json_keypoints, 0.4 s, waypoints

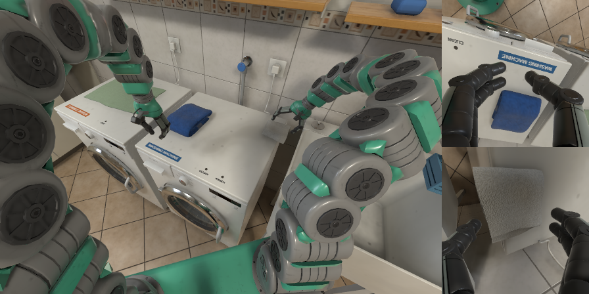R 593 -476 61, 29 31 -91, 61 66 42, 99, tips 0 -58 146, 12 57 147, -12 58 147. L 550 100 175, 0 0 -100, 50 87 0, 26, tips 0 22 145, 12 -21 147, -12 -21 146. Camera 26 -19 639, 64 -16 -75, -24 -97 0
{"right": {"points": [558.2, -513.0, 169.4, 556.4, -515.1, 35.5, 629.4, -436.1, 86.0], "thumb": [0.0, -58.5, 146.0], "index": [11.5, 57.3, 147.0], "middle": [-11.5, 57.6, 147.1]}, "left": {"points": [549.8, 99.9, 295.0, 561.4, 120.0, 175.0, 538.6, 80.2, 174.9], "thumb": [0.0, 22.2, 145.3], "index": [11.5, -20.9, 147.1], "middle": [-11.5, -20.7, 146.2]}}

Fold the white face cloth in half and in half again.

{"right": {"points": [555.2, -516.7, 121.7, 559.0, -512.0, -12.1, 629.8, -435.4, 45.7], "thumb": [0.0, -58.7, 145.9], "index": [11.5, 57.6, 146.9], "middle": [-11.5, 57.9, 147.1]}, "left": {"points": [549.8, 99.9, 294.9, 561.3, 120.1, 175.0, 538.6, 80.2, 174.9], "thumb": [0.0, 22.2, 145.1], "index": [11.5, -20.8, 147.1], "middle": [-11.5, -21.0, 146.2]}}
